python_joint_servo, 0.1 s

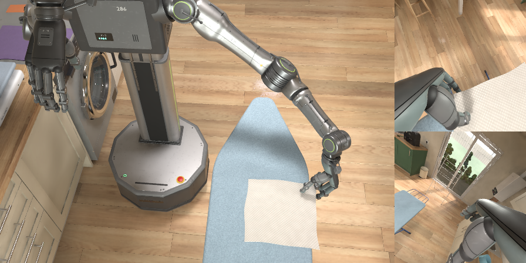R joints 117 2 41 12 -116 31, 704 88 1610, 0 0 -100, 100 0 0, 114, tips 18 -13 147, 25 124 148, 5 125 149, -15 125 145, -33 123 122. L joints 19 58 41 70 -72 63, 549 769 879, 31 -67 -67, -1 -71 71, 30, tips 18 -22 148, 18 -89 150, 8 -52 88, -11 -48 79, -25 -46 71. Torso joints 853. Camera 1375 527 2373, -58 -12 -80, -12 99 -6
right.servo_j([2.044, 0.037, 0.720, 0.201, -2.031, 0.538])
right.gripper.move(0.114)
right.move_thumb(0.018, -0.013, 0.147)
right.move_index(0.025, 0.124, 0.148)
right.move_middle(0.005, 0.125, 0.149)
right.move_ring(-0.015, 0.125, 0.145)
right.move_little(-0.033, 0.123, 0.122)
left.servo_j([0.335, 1.018, 0.715, 1.228, -1.265, 1.096])
left.gripper.move(0.030)
left.move_thumb(0.018, -0.022, 0.148)
left.move_index(0.018, -0.089, 0.150)
left.move_middle(0.008, -0.052, 0.088)
left.move_ring(-0.011, -0.048, 0.079)
left.move_little(-0.025, -0.046, 0.071)
torso.move(0.853)

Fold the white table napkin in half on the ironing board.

right.servo_j([2.043, 0.037, 0.721, 0.201, -2.031, 0.538])
left.servo_j([0.339, 1.022, 0.707, 1.233, -1.267, 1.089])
left.gripper.move(0.026)
left.move_thumb(0.018, -0.023, 0.148)
left.move_index(0.018, -0.087, 0.150)
left.move_ring(-0.012, -0.048, 0.079)
left.move_little(-0.024, -0.046, 0.071)
